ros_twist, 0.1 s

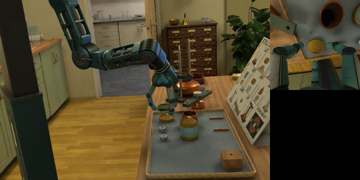R 344 -280 57, 0 1 -100, -98 -21 0, 74, tips 0 -45 152, 39 23 152, -39 23 152. Base. Camera -284 -1184 484, 46 83 -30, 86 -50 -9

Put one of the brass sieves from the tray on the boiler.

twist: {linear: {x: -0.007, y: -0.009, z: -0.025}, angular: {x: 0.00, y: 0.00, z: 0.00}}
gripper: {position: 0.075}
thumb: {thumb_x: 0.000, thumb_y: 0.000, thumb_z: 0.000}
index: {index_x: 0.000, index_y: 0.000, index_z: 0.000}
middle: {middle_x: 0.000, middle_y: 0.000, middle_z: 0.000}
cmd_vel: {linear: {x: 0.000, y: 0.000}, angular: {z: 0.00}}
